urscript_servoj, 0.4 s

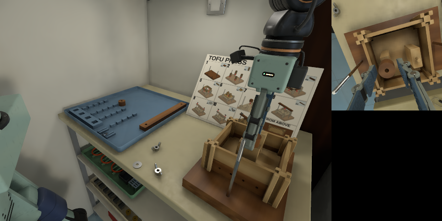R joints 2 47 -30 80 25 60 32, 572 -211 157, -1 0 -100, 93 36 -1, 50. Torso joints 405. Base. Camera 232 -384 382, 45 77 -46, 87 -49 2
servoj([0.0381, 0.8150, -0.5302, 1.3970, 0.4302, 1.0495, 0.5558])
rq_move(162)
set_torso([0.405])
set_base([0.000, 0.000, 0.0000])

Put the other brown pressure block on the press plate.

servoj([0.0145, 0.7658, -0.5440, 1.4024, 0.4085, 1.0899, 0.5778])
rq_move(151)
